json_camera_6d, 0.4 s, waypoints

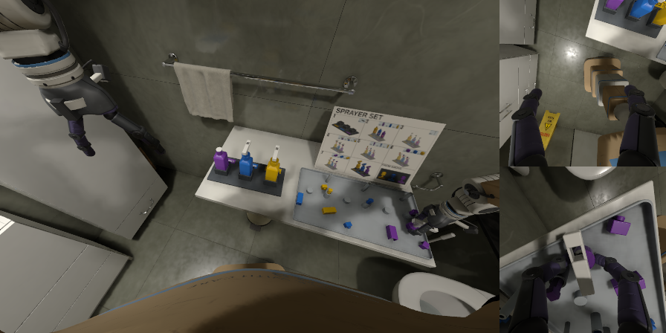R 646 236 656, -1 61 79, -71 56 -43, 30, tips 0 -23 145, 0 23 146. L -268 -35 354, 0 61 79, 100 -3 2, 126, tips 0 75 146, 0 -74 147. Base. Camera 686, 0 -61 -79
{"right": {"position": [0.646, 0.236, 0.656], "rotation": [0.705, 0.565, -0.429, -0.709, 0.556, -0.433], "gripper": 0.030, "thumb": [0.000, -0.023, 0.145], "index": [0.000, 0.023, 0.146]}, "left": {"position": [-0.268, -0.035, 0.354], "rotation": [-0.034, -0.792, 0.609, 0.999, -0.026, 0.022], "gripper": 0.126, "thumb": [0.000, 0.075, 0.146], "index": [0.000, -0.074, 0.147]}, "base": [0.000, 0.000, 0.000]}

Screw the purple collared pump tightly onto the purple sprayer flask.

{"right": {"position": [0.645, 0.217, 0.633], "rotation": [0.705, 0.565, -0.429, -0.710, 0.556, -0.432], "gripper": 0.015, "thumb": [0.000, -0.010, 0.141], "index": [0.000, 0.003, 0.139]}, "left": {"position": [-0.268, -0.035, 0.354], "rotation": [-0.034, -0.792, 0.610, 0.999, -0.027, 0.021], "gripper": 0.126, "thumb": [0.000, 0.075, 0.146], "index": [0.000, -0.074, 0.147]}, "base": [0.000, 0.000, 0.000]}
